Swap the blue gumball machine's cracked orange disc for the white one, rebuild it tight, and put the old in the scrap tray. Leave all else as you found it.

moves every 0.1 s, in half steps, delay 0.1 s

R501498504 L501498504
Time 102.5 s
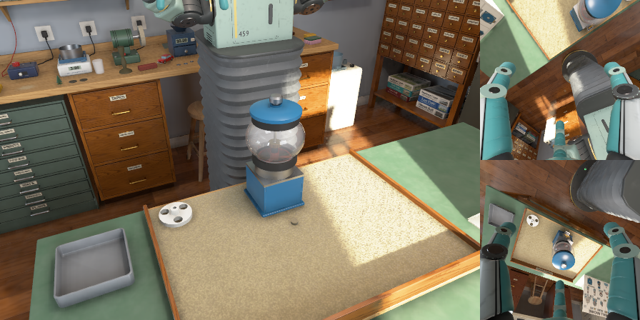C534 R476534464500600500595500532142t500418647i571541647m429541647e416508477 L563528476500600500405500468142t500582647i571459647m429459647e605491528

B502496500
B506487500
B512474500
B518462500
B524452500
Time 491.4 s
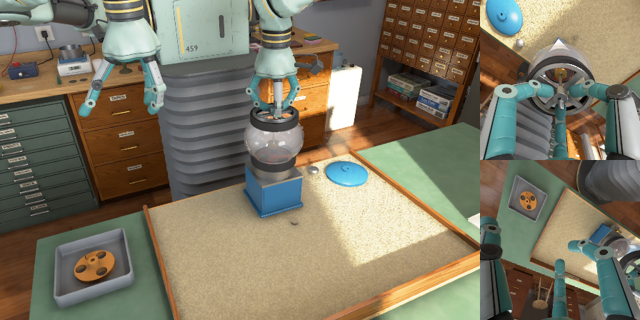C534 R454568400500600500593500537083t500399637i520512646m480511646e390524426 L518589432500600500503500400030t500525632i520490633m481490632e574523474

L501432501
L500426500
L499434501
L499446501
L500466503
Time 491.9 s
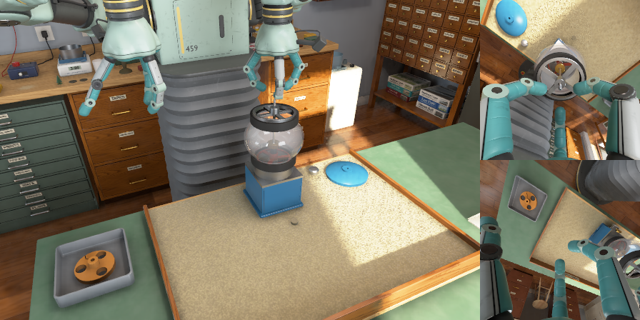C534 R454568400500600500593500537083t500399637i520512646m480511646e390523426 L518577432500600500503500400044t500530633i526485633m474485632e573516476

hold
hold
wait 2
L500496503t500504505i508495509m492495509
Lt500513513i514492513m487492513
Lt500525513i520488512m480488512
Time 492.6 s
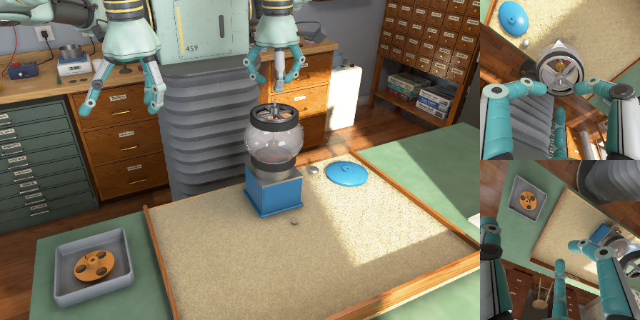C534 R454568400500600500593500537083t500399637i520512646m480511646e390524426 L518574432500600500503500400048t500531634i528484635m472484634e572513477

Lt500526508i523487506m477487506
Lt500527502i524486502m476486502
Lt500523500i520489500m480489500
hold
L501500504
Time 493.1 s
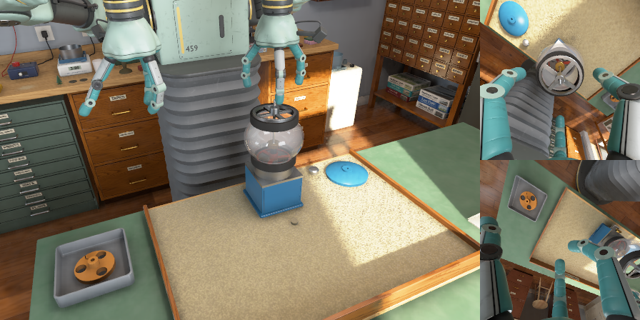C534 R454568400500600500593500537083t500399637i520512646m480511646e390523426 L518574432500600500503500400124t500569647i561465647m439465647e572513477

L501512504
L503526506
L503544506
L501554507
L500556506
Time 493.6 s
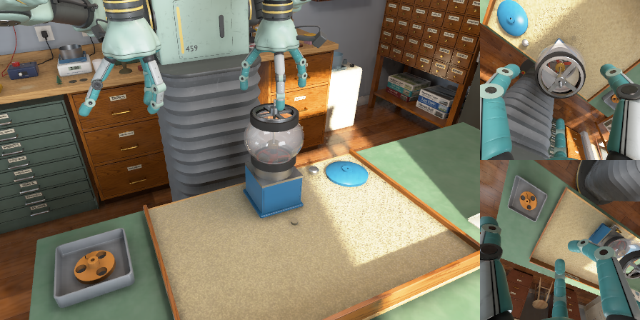C534 R454568400500600500593500537083t500399637i520512646m480511646e390523426 L518577432500600500503500400136t500576647i566462647m434462646e573515476

L500548506
L500542503
L500536503
L500534503
L500530503
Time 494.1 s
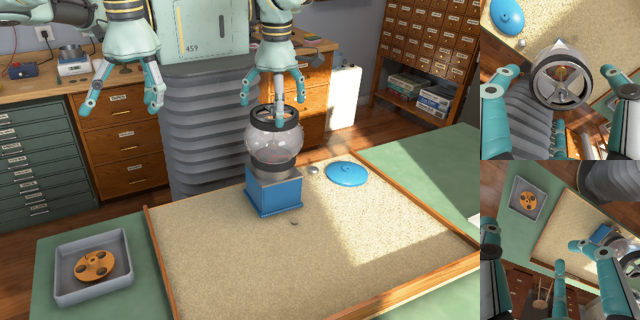C534 R454568400500600500593500537083t500399637i520512646m480511646e390523426 L518587432500600500503500400136t500576647i566462647m434462646e574521474

hold
L500510503
hold
hold
hold
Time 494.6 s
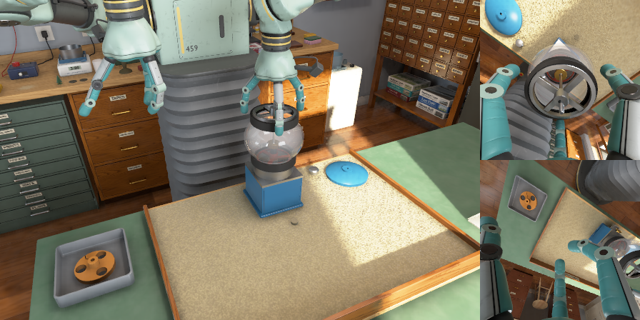C534 R454568400500600500593500537083t500399637i520512646m480511646e390523426 L518591432500600500503500400136t500576647i566462647m434462646e574524474

Lt500494500i496502500m504502500
Lt500487500i489506500m511506500
Lt500488500m511506500
Lt500492500i490506500m511506500
Lt500496500i490506500m511506500
Lt500506500i490506500m511506500
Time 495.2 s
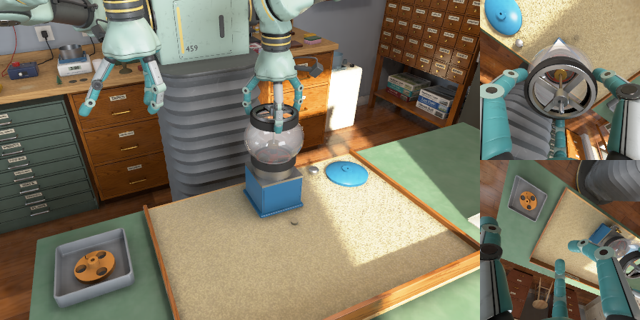C534 R454568400500600500593500537083t500399637i520512646m480511646e390523426 L518591432500600500503500400109t500564647i554469647m447469646e574524474

Lt500504500i498501500m503502500
Lt500497501i491504501m509505501
Lt500489501i485508500m516508500
Lt500487501i481510499m519510499
hold
L500500500
hold
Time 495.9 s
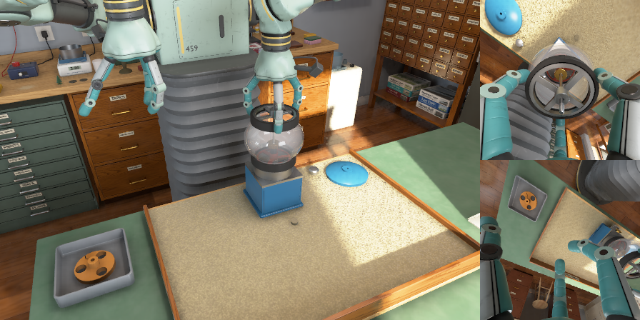C534 R454568400500600500593500537083t500399637i520512646m480511646e390523426 L518591432500600500503500400105t500565647i551471647m449471647e574524474

L499498499
hold
Lt500487500i479512498m522512498
Lt500486500
L500498503
Lt500486500i479511498
L500498503m521513498
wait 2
Lt500492501i489506500m511507500
Lt500499500i499500500m501500500
Lt500501500i501500500m499500500
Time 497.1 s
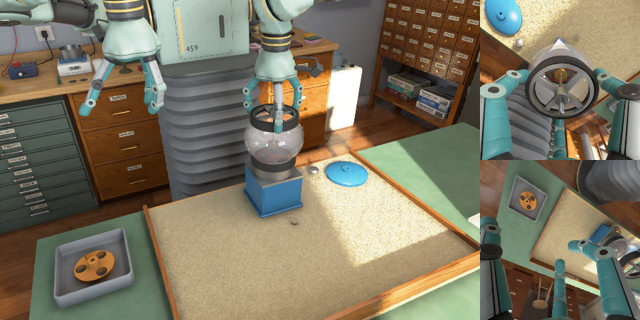C534 R454568400500600500593500537083t500399637i520512646m480511646e390524426 L518591432500600500503500400107t500565647i552471646m449469646e574524473

L501496501t500502500i501499500m499499500
L500488503t500503500i502499500m498499500
L501478501t500506499i507496500m493497500
L501460501t500510500i513492500m486493500
L503444503t500507500i510494500m489495500
L503428503
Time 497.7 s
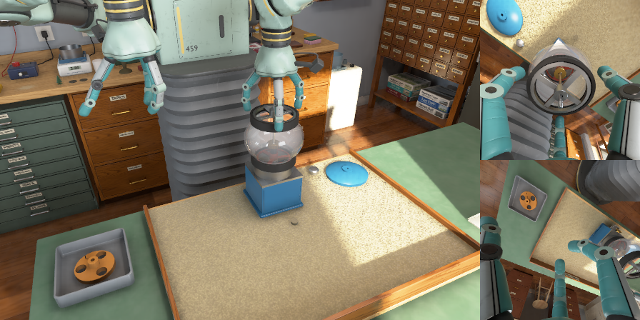C534 R454568400500600500593500537083t500399637i520512646m480511646e390523426 L518588432500600500503500400129t500574647i562465647m439464647e574522474

L503422503
L501430501t500499500
L500444503
L500466503
hold
